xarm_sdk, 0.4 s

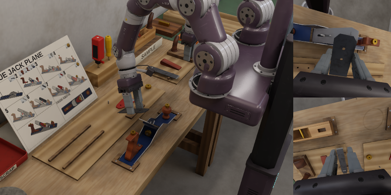R 319 -257 1016, 0 0 -100, 0 100 0, 28. L 336 165 984, -39 21 -90, 3 97 22, 51. Base. Camera -217 1101 1836, 38 -71 -59, -86 -51 5
right.set_servo_cartesian([319.3, -256.7, 1015.8, -180.0, 0.1, 179.9])
right.set_gripper_position(252)
left.set_servo_cartesian([336.3, 164.5, 984.2, 166.2, -22.6, -176.3])
left.set_gripper_position(458)
base.move(0.0, 0.0, 0.0)

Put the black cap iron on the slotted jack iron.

right.set_servo_cartesian([319.4, -256.7, 1015.8, -179.9, 0.1, 179.9])
left.set_servo_cartesian([306.7, 127.2, 964.5, 167.2, -32.1, -219.8])
left.set_gripper_position(366)
base.move(0.0, -0.2, 0.0)
